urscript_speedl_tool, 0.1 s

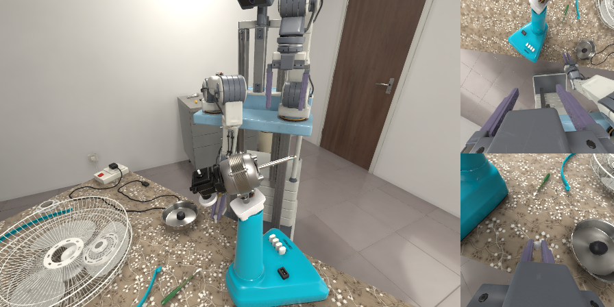R -67 610 631, -22 77 -60, -94 0 34, 16. L 153 160 607, 0 100 0, -94 0 34, 80. Camera 666, -1 46 89, 100 2 0

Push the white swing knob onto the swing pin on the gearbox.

speedl(in_tool([0.191, -0.020, -0.121, 0.15, -0.02, -0.01]), a=5) # right
rq_move(255) # right
speedl(in_tool([0.000, 0.000, 0.000, 0.00, 0.00, 0.00]), a=5) # left
rq_move(0) # left
